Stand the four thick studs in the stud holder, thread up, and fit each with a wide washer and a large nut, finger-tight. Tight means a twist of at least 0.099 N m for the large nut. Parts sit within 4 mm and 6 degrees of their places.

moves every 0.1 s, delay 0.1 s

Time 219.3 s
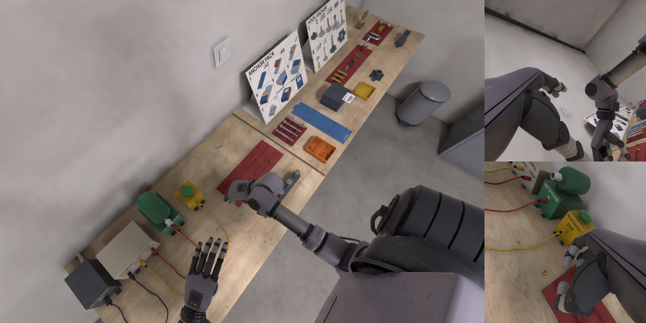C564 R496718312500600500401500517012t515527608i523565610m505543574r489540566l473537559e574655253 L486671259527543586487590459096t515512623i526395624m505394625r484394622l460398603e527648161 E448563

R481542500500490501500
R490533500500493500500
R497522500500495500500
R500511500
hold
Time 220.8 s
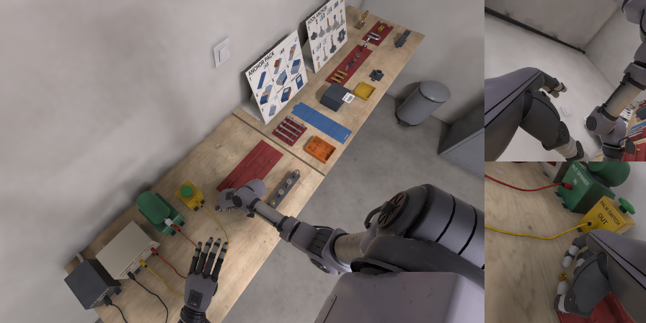C564 R486741312500600499400500501012t515527608i523565610m505543574r489540566l473537559e559656262 L486671259528542586487591460096t515512623i526395624m505394625r484394622l460398603e526648161 E448563

hold
R500501500t500502500i500498500
Rt500506500i499495500
R500501500i500495500
Ri500495500
Ri500495500
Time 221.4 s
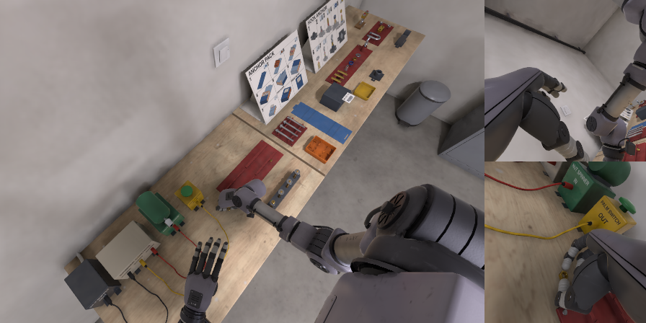C564 R486741312500600499400500501005t515532608i522560610m505543574r489540566l473537559e559656262 L486671259528542586487591460096t515512623i526395624m505394625r484394622l460398603e526648161 E448563

Rt500501500i500495500
Rt500499500i500497500
Rt500500499i500498499m500500499r500500499
Rt501503498i500497498m500500497r500500497l500500498
hold
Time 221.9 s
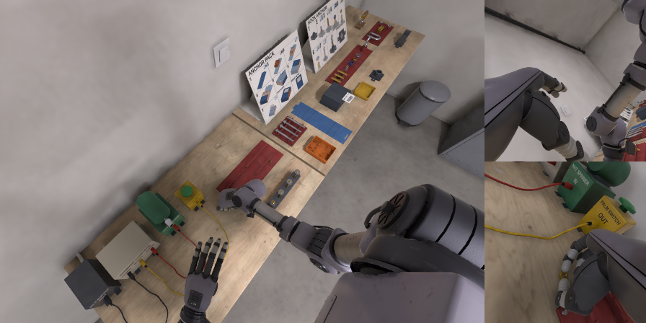C564 R486741312500600499400500501003t515532608i522557610m505543574r489540566l473537559e559656262 L486671259528542586487591460096t515512623i526395624m505394625r484394622l460398603e526648161 E448563

Rt501505498i500496498m500500497r500500497l500500497
Rm500500497r500500497
R500499500t500504499m500500497l500500498
R500496500m500500497r500500497l500500498
R501493500m500500497r500500497l500500498
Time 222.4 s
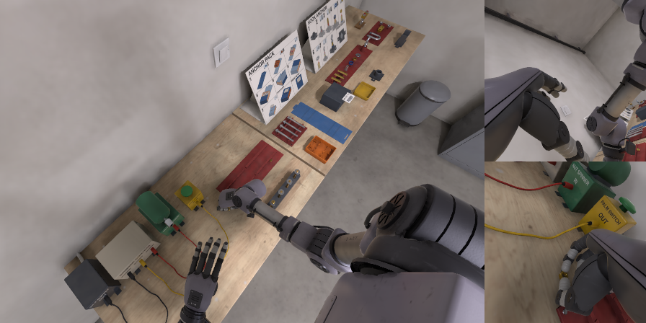C564 R486741312500600499400500501002t515533608i522556609m505544569r489540561l473537556e559656262 L486671259528542586487591460096t515512623i526395624m505394625r484394622l460398603e526648161 E448563

R500491500
R500491500m500500497r500501498l500501498
R499494500
hold
hold
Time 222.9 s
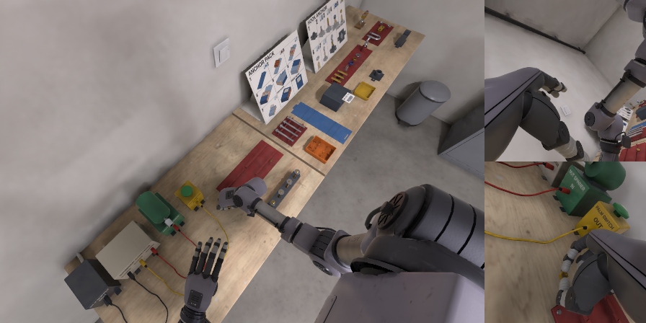C564 R486737312500600499400500501002t515533608i522556609m505544565r488541558l473538553e560656260 L486671259528542586487591460096t515512623i526395624m505394625r484394622l460398603e526648161 E448563

Rm500501500r500501499l500501499
hold
hold
R499499501
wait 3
R504491501
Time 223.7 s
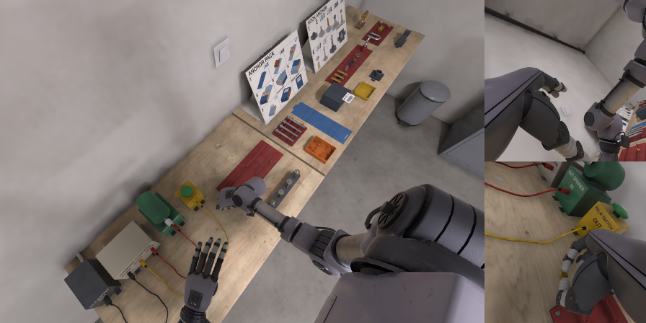C564 R486737312500600499400500501002t515533608i522556609m505544565r488542557l472539552e560656261 L486671259528542586487591460096t515512623i526395624m505394625r484394622l460398603e526648161 E448563

R508480502
R517473505
R526469507
R533469510500499499500
R535472510
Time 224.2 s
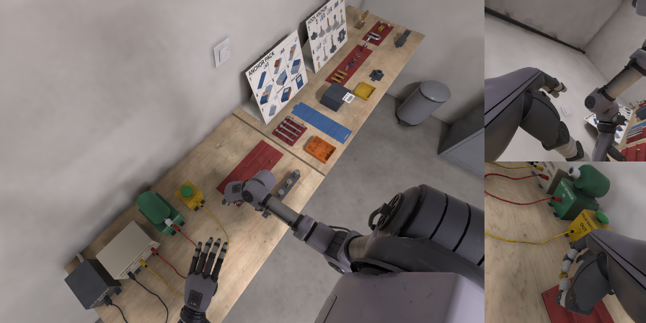C564 R495724315500600500400500501002t515533608i522556609m505544565r488542557l472539552e570656260 L486671259528542586487591460096t515512623i526395624m505394625r484394622l460398603e526648161 E448563

R537474511
R541476512
R542480512
R543484510
R544488509499499500500
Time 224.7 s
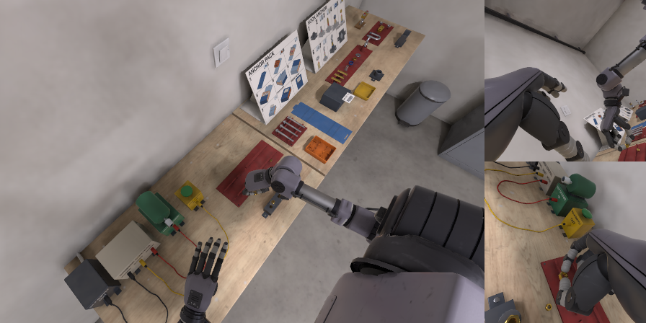C564 R516711321501600500400501500002t515533608i522556609m505544565r488542557l472539552e597647270 L486671259528542586487591460096t515512623i526395624m505394625r484394622l460398603e526649161 E448563

R545492508
R544497506
R541502503
R529509501
R514514500
